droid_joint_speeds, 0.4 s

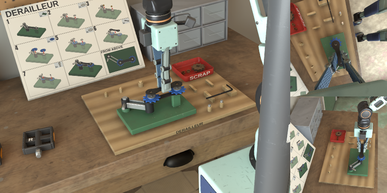R joints -10 16 1 116 -1 48 101, 438 78 998, 0 0 -100, -100 0 0, 15. Torso joints 375. Base. Camera -425 452 1555, 79 -29 -53, -40 -91 -9

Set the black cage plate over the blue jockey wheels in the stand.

[0.00, 0.02, 0.00, 0.01, 0.00, -0.03, 0.00, 0.93, 0.000, 0.000, 0.000, 0.000]
